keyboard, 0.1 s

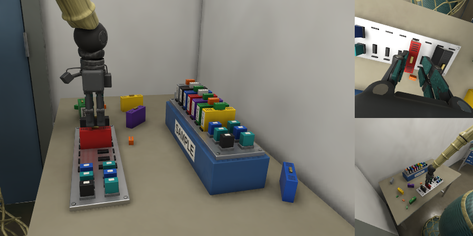R -224 331 818, 0 100 0, -23 0 97, 36. Base. Camera 435, 2 37 93, 100 -5 0

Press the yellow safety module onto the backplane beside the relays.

> d2 r3 w16 e4
